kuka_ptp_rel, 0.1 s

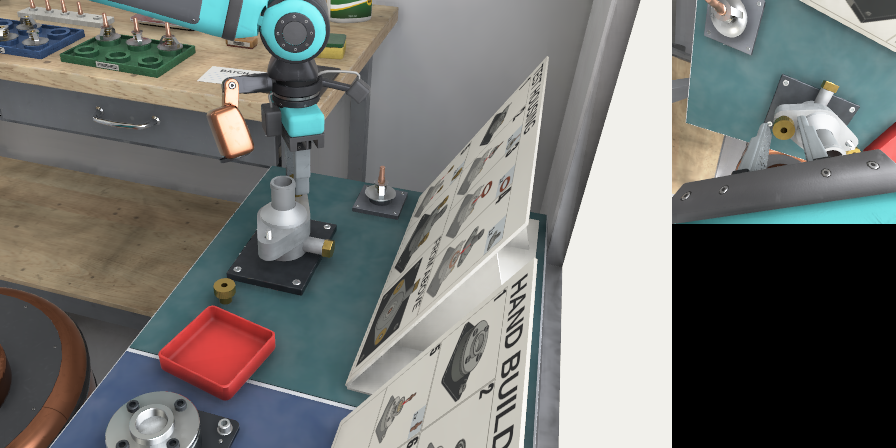R joints -32 6 99 0 74 165, 619 344 97, 0 0 -100, 73 -69 0, 36. Camera 1038 -321 569, -39 72 -57, 87 49 3

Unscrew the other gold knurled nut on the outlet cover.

PTP_REL {A1 -0.04, A2 -0.03, A3 -0.03, A4 0.02, A5 0.09, A6 -11.45}
GRIP(0.4)
